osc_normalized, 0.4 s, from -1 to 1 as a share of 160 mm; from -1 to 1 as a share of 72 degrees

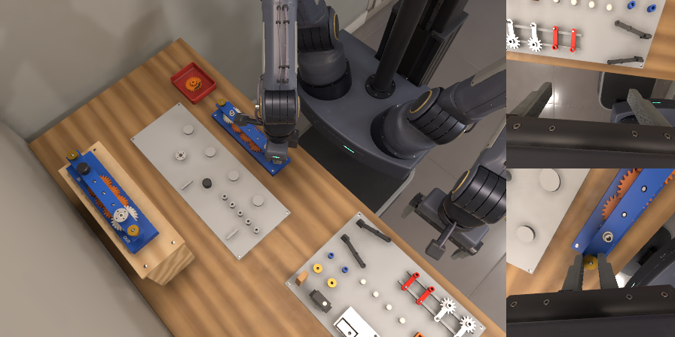R 394 -22 67, 0 -1 -100, -80 -60 1, 20. L 342 355 170, 0 0 -100, 0 -100 0, 110. Base. Camera 723 279 990, -26 -32 -91, -71 70 -4

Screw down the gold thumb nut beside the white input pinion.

[0.000, 0.000, 0.000, 0.005, -0.002, -0.069, 0.71, 0.000, 0.000, 0.000, 0.000, 0.000, 0.000, -1.00, 0.000, 0.000, 0.000]
